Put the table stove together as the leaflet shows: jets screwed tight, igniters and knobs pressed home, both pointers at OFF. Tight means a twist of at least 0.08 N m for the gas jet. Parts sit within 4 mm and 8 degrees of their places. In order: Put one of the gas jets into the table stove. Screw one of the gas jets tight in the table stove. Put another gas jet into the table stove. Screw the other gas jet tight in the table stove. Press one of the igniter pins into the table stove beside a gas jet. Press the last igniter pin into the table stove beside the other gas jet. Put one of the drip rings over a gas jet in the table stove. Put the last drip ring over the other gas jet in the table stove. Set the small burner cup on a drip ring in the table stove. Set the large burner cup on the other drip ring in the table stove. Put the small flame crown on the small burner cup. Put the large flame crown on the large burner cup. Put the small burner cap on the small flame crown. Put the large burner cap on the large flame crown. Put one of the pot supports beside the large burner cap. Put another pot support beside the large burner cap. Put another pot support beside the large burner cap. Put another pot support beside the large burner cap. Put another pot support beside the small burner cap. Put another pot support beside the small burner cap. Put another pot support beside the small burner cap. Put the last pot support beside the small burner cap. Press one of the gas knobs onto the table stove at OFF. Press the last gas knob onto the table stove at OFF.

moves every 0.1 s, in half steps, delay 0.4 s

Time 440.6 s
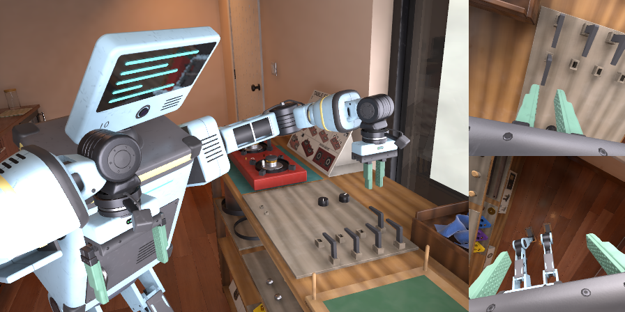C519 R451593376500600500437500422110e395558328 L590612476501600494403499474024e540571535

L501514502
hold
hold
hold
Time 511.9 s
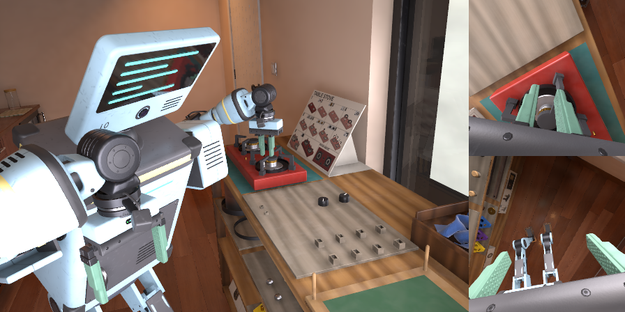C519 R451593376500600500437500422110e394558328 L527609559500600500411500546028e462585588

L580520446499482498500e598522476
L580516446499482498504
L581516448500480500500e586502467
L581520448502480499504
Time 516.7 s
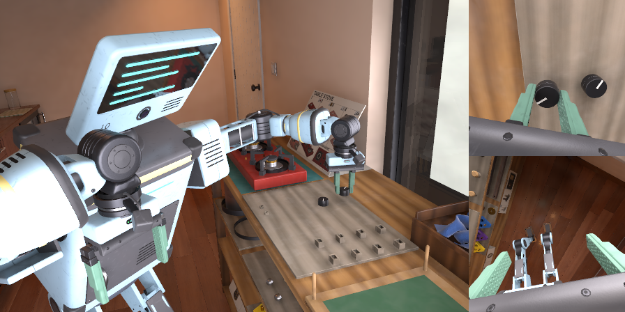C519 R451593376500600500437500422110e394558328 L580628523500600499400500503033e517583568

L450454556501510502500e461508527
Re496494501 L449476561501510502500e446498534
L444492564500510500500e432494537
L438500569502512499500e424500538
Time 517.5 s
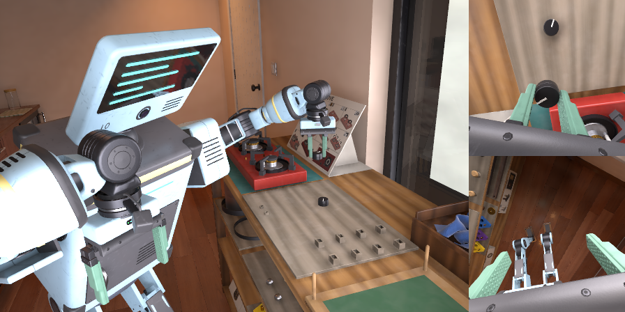C519 R451593376500600500437500422110e394557328 L560607545500600500401500517033e497585581

L438500571500512500500
L436502572500512500500e425502510
L438500571500512500500
L438502571501512502500e422496502
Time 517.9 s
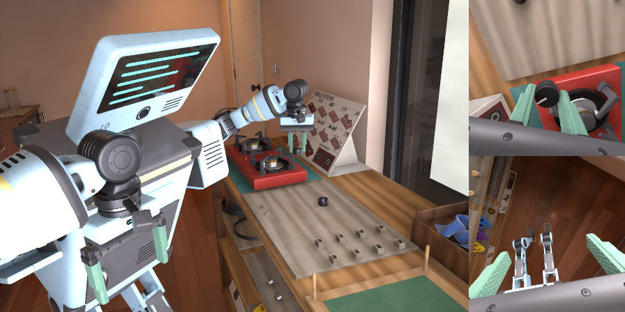C519 R451593376500600500437500423110e394558328 L546606561500600500404500526033e479585586

L436502572501512502500
L436496572500512500500e430496495
L436496572500514500500
L435500574502514499500e437496491
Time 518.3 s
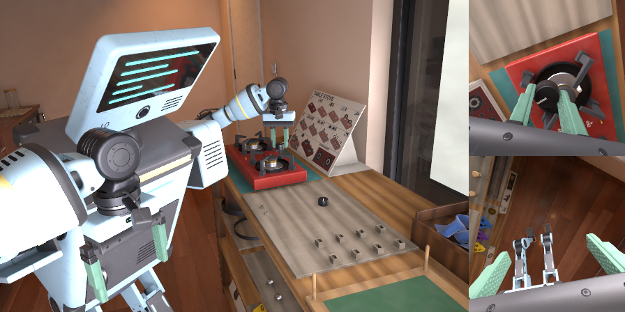C519 R451593376500600500437500422110e394558328 L533607576500600499406500535033e462585588

L437502573502512499500
L437500573500512500500
L445516566501512502500
L453542553501510502500
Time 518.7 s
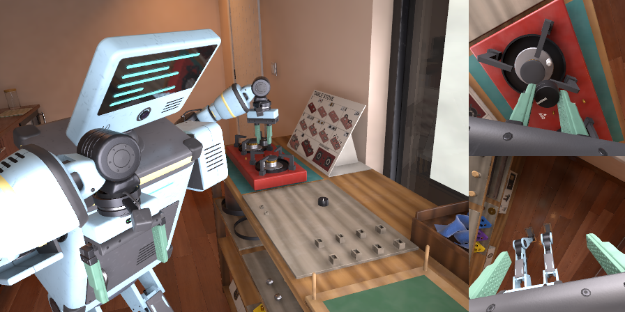C519 R451593376500600500437500423110e394558328 L519606592500600499410500544033e448585586

L471560532
L489564510
L500554500
L504538499
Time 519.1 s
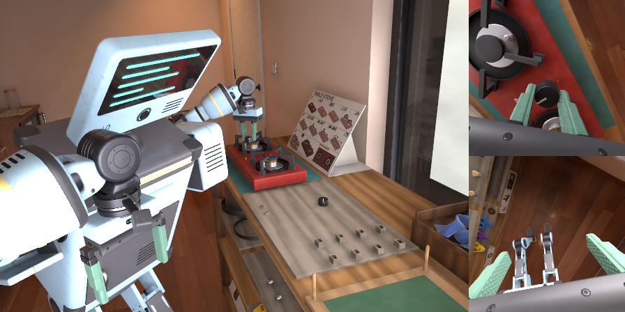C519 R451593376500600500437500422110e395558328 L508608605500600499414500551033e441586585

L502522499
hold
hold
hold
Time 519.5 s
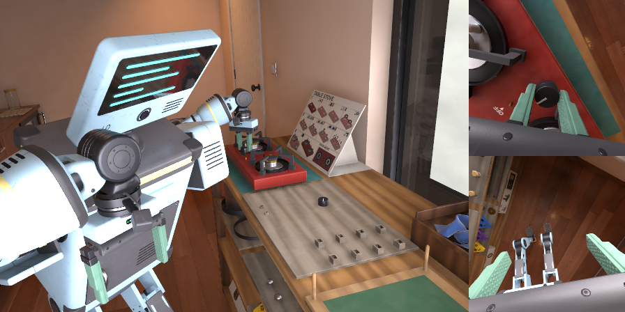C519 R451593376500600500437500423110e395558328 L504621609499600500415499553033e436592583

L500502500
L501504502
L499506503
L501506502
L501506502
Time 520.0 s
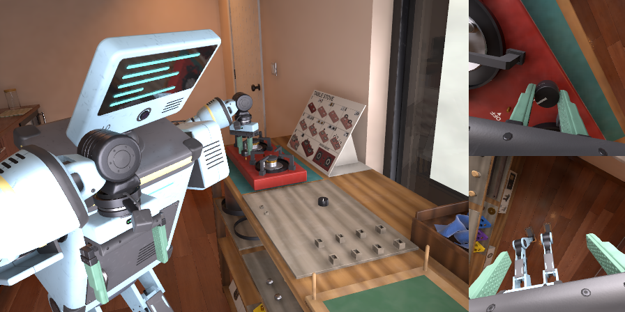C519 R451593376500600500437500422110e395558328 L504623609499600500415499553033e436593583

L501506502
L499506503
L498508501
L500508500
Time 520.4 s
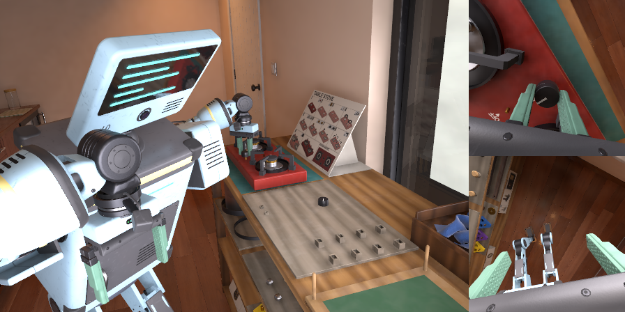C519 R451593376500600500437500422110e395558328 L504624609499600500415500553033e436594583

L500508500
L500506500
L500506500
L500506500
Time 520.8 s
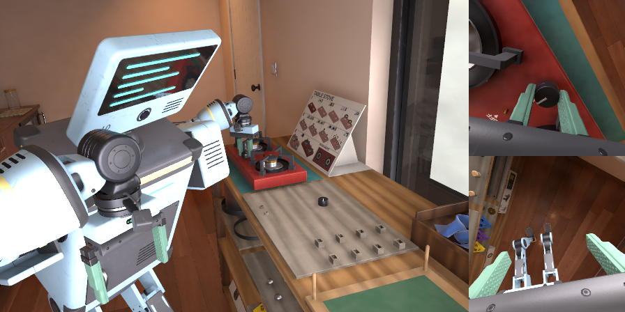C519 R451593376500600500437500422110e395558328 L504626610499600500415499553033e436594582

L500508500
L500508500
L500506500
L500498500
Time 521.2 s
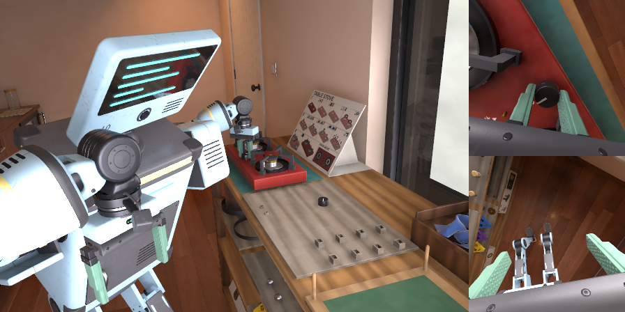C519 R451593376500600500437500422110e395558328 L504627610499600500415499553033e436595582

hold
hold
hold
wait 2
L498498501
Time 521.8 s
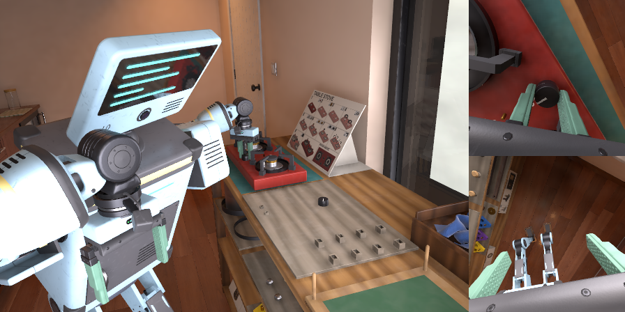C519 R451593376500600500437500423110e395558328 L504628610499600500415500553033e436595582

hold
L497496499
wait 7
L500500500
hold
hold
hold
L499500498500500500515
hold
hold
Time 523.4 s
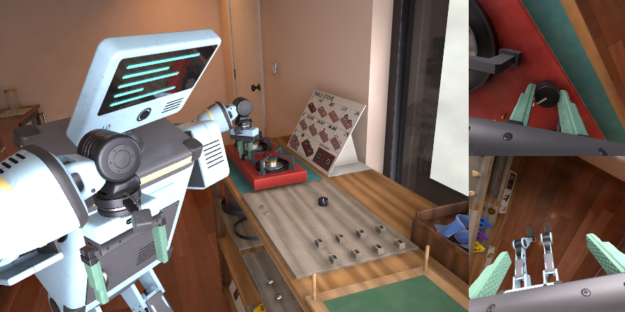C519 R451593376500600500437500422110e395558328 L504628610499600500415500553033e436595582

hold
hold
hold
L499478503
L499454503
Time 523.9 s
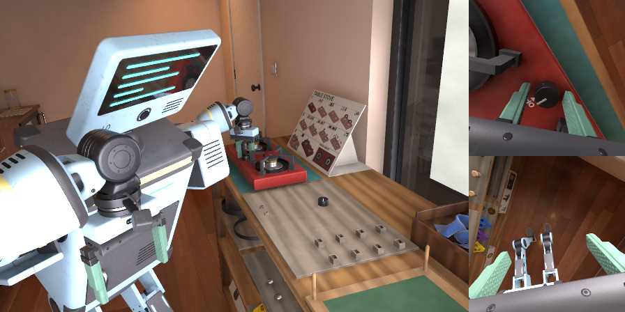C519 R451593376500600500437500422110e395558328 L504628609499600500415500553048e436595582

L501430502
L504416494
L516422473500494500500
L531442449500488500500
L545468431500482500500
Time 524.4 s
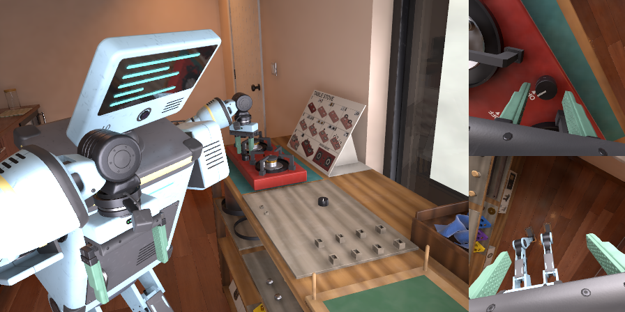C519 R451593376500600500437500422110e395558328 L504619610499600500415500553048e437591583

L552486424500478500500
L553498422500476500500
L553504422500474500500
L555506421500474500500
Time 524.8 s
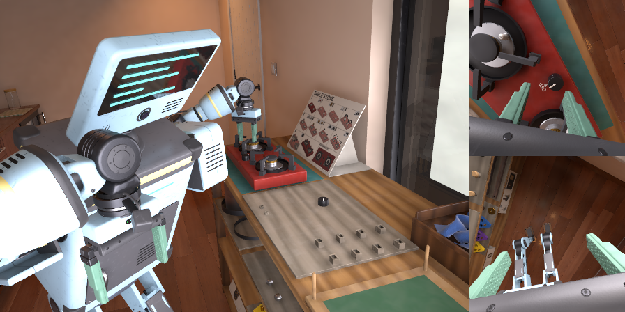C519 R451593376500600500437500422110e395558328 L510606600500600500411500546048e442585585

L555504421497474499500
L555504421497472499500
L555504421500472500500
L553502424500474500500
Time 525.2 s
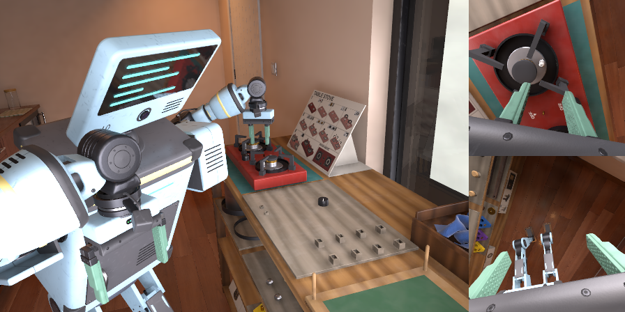C519 R451593376500600500437500422110e395558328 L522607583500600501404499529048e451583587

L554502426497474499500
L556504425497474499500e581508495
L557504427500474500500e590516489
L559502426500474500500e593518482
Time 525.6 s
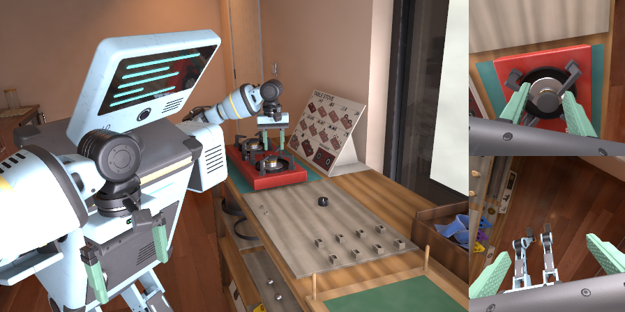C519 R451593376500600500437500422110e395558328 L533607566500600500400500509048e465581588

L556502425500472500500
L553504424500474500500e584508474
L549510423500476500500
L545524423499478498500e568508471
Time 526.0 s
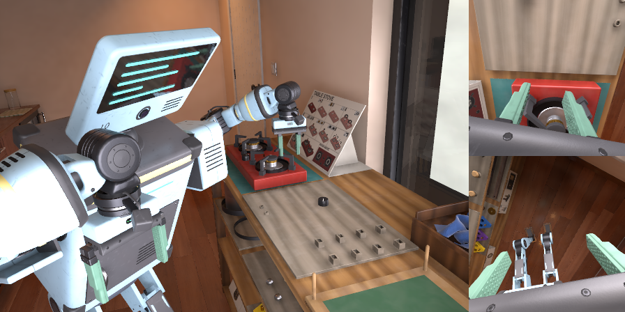C519 R451593376500600500437500422110e394558328 L544608553500600500400500492048e478582586

L538536423500482500500
L534540424499484498500e555506470
L533548431500486500500
L525554451500490500500
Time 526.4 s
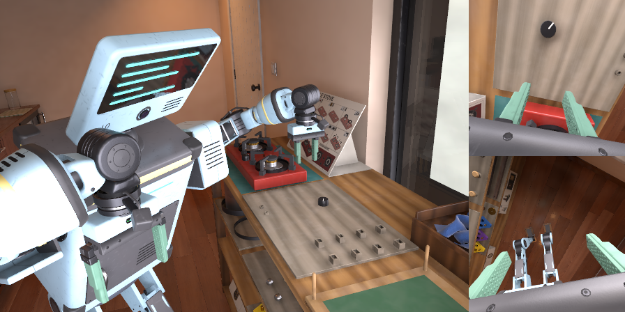C519 R451593376500600500437500422110e394558328 L556611534500600500404500472048e500584579

L515556471
Re499500498 L504546488497498499500e500510500
L499530498
L500514500
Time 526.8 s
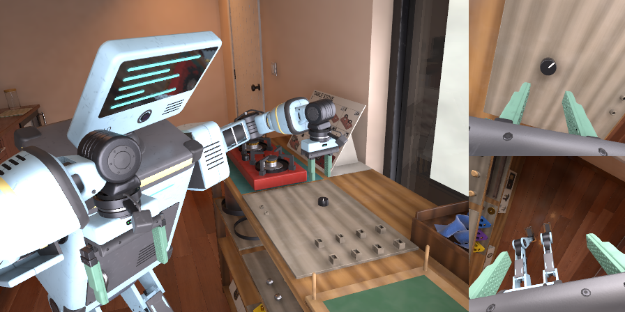C519 R451593376500600500437500423110e395559328 L563621520500600501408500462048e511585573

hold
L500500500
hold
hold
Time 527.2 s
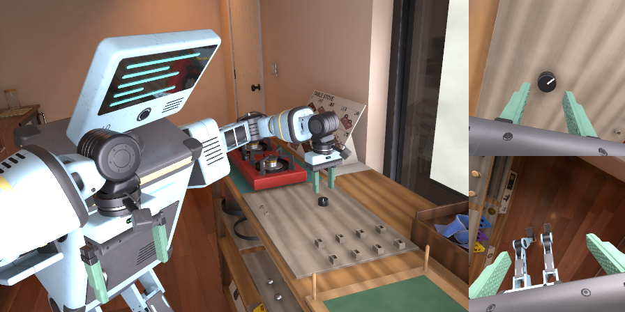C519 R451593376500600500437500422110e395559328 L563628518500600500408500461048e510586573

L500504500
L500512500
L500520500
L498526501
L499530503
L499532503
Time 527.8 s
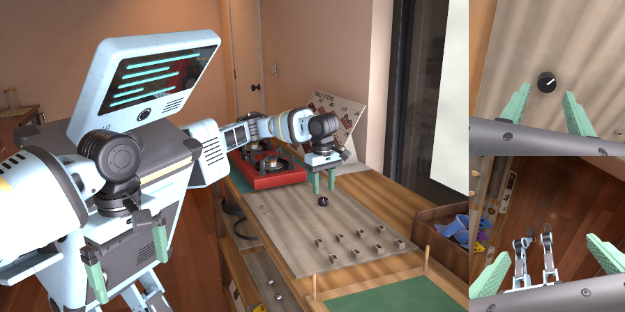C519 R451593376500600500437500422110e395559328 L563629518500600499408500461048e510586573

L500526500
L500520500
L500514500
L498510501
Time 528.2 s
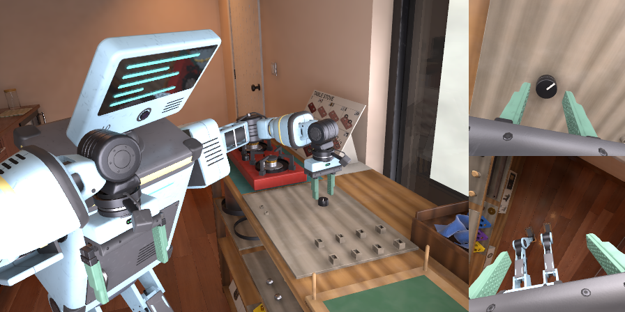C519 R451593376500600500437500422110e395559328 L563635518500600499408500461048e509587574

hold
hold
hold
L502500499
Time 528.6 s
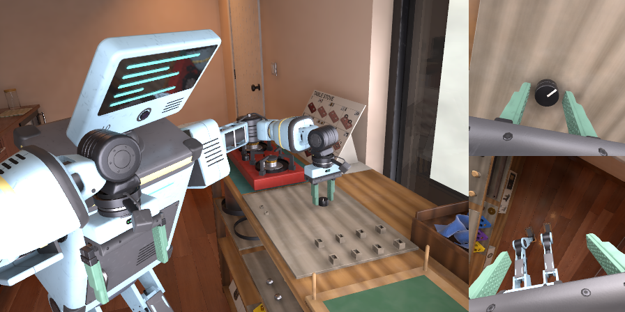C519 R451593376500600500437500422110e395559328 L563639518500600499408500461048e509587574

L501500497500500500460
L501500497500500500460
L502500499500500500462
L500500500
hold
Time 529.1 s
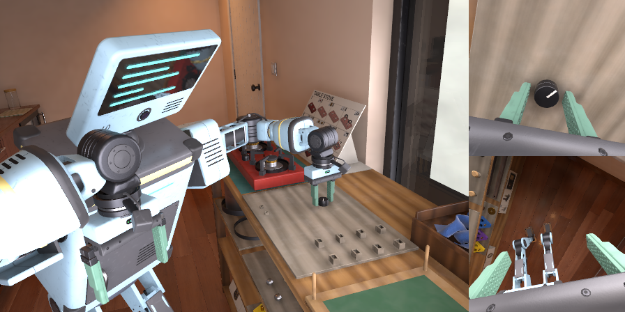C519 R451593376500600500437500422110e395559328 L563639518500600499408500461038e509587574

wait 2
L500482500
L499460503
L494434513500492500500
L489418527500482500500
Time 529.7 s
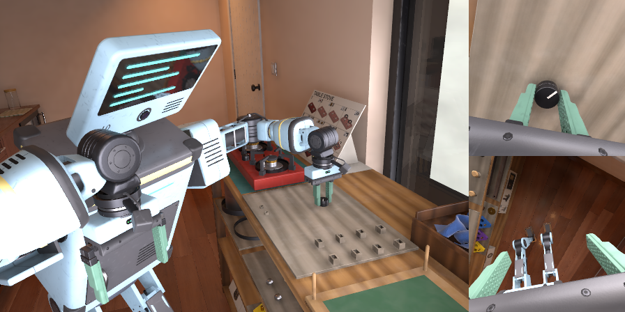C519 R451593376500600500437500422110e395559328 L563639518500600499408500461033e509587574

L484418540500472500500
L481428549501464502500
L480436550501462502500
L479442548501464502500
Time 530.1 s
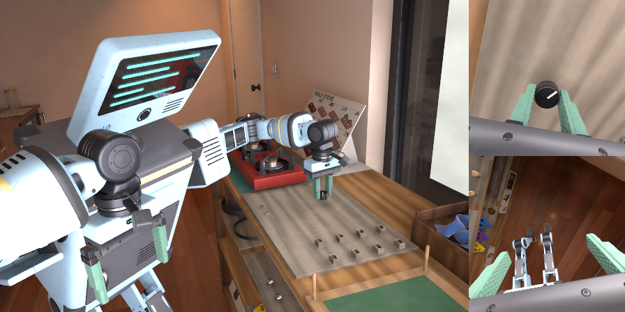C519 R451593376500600500437500422110e395559328 L562629520501600499410500457033e508588574

Re500500500 L478454552503464501500e472488516
Re500500500 L477470559502462499500e456474524
L474484564500462500500e447480525
L475490566500462500500e445490524
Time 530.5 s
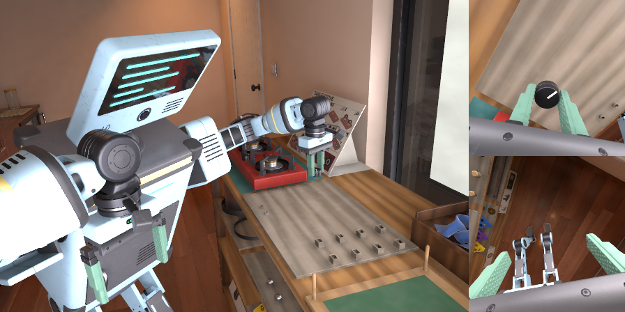C519 R451593376500600500437500422110e395559328 L558613530500600499423500436033e504590577

L474496564500462500500
L473500561500462500500e445500519
L473500563500462500500
L472502565500462500500e449498512
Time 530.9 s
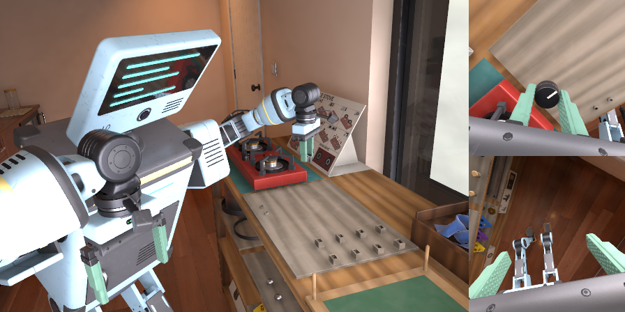C519 R451593376500600500437500423110e395558328 L553607543500600500444500417033e493586582

Re502506499 L473504567501462502500
L473498567500462500500
L475498566500462500500
L474504564501462502500
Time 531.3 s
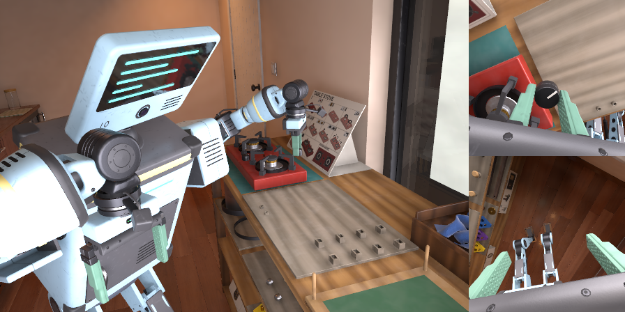C519 R451593376500600500437500422110e395559328 L547607557501600499470500405033e482586585

L474500564500462500500
L472498565502462499500
L472498565502460499500
L473498563500460500500
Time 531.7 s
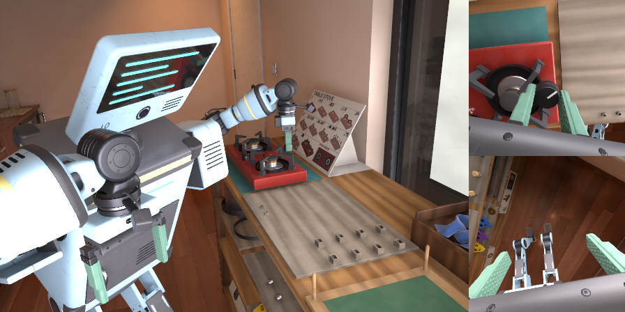C519 R451593376500600500437500422110e395558328 L541607571500600499498499400033e473585587

L474498564500462500500e470492500
L474500564500462500500
L474500564500462500500
L474498564502462499500
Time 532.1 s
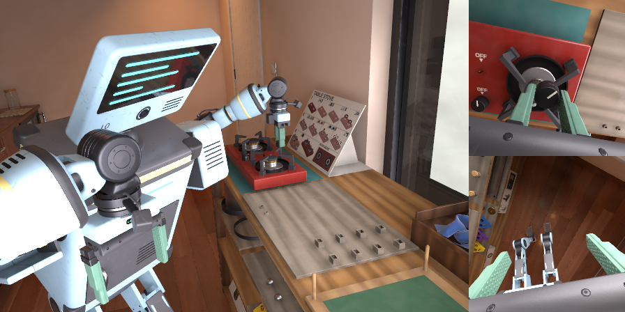C519 R451593376500600500437500422110e395558328 L536607585501600500527500404033e466586588

L475500566502462499500
L474502564500462500500
L476520557501466502500
L480546545503472501500
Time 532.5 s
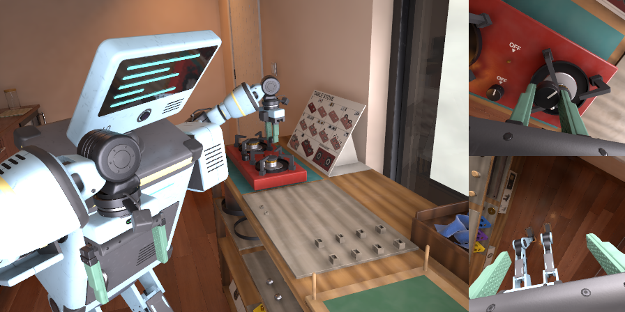C519 R451593376500600500437500423110e395559328 L530607599501600499553499415033e461585588

L490562527502484499500
L497566510
L501554502
L502536499
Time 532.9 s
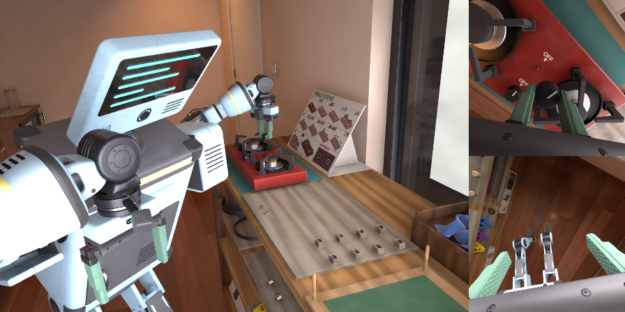C519 R451593376500600500437500422110e395559328 L525610612500600500574500432033e458586587

L502516499
hold
L500500500
hold
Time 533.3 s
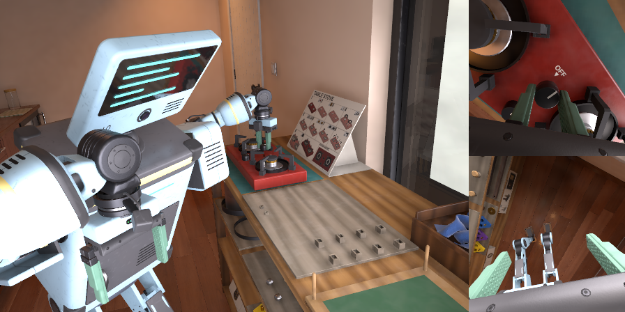C519 R451593376500600500437500422110e395559328 L524621614501600500577500436033e456590587

hold
L498502501
L498504501
L496504499
L496504499
L497506499
L500506500
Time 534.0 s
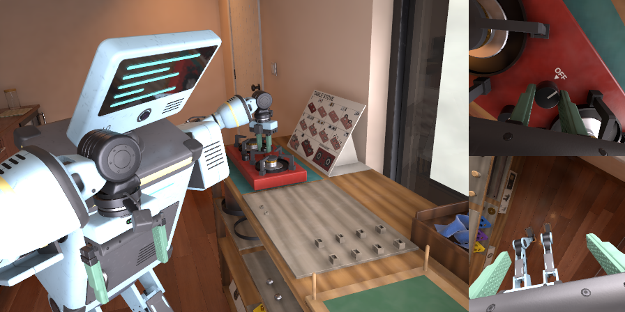C519 R451593376500600500437500422110e395559328 L524624614501600500577500436033e455591587

L500506500
L500508500
L500508500
L500506500
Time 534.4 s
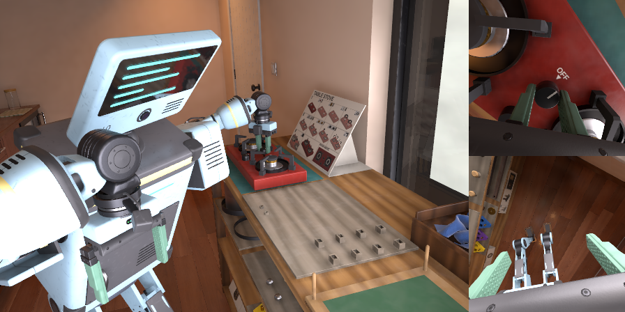C519 R451593376500600500437500422110e395559328 L523625614501600500577500436033e455592587

L500506500
L500508500
L502508499
L502506499
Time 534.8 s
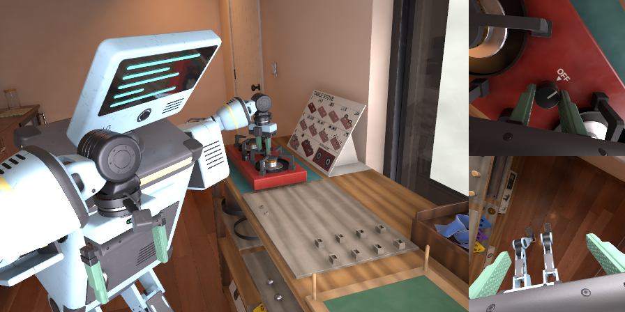C519 R451593376500600500437500422110e395559328 L523626614500600500577500436033e454593587

L501506497
L501508497
L500500500
hold
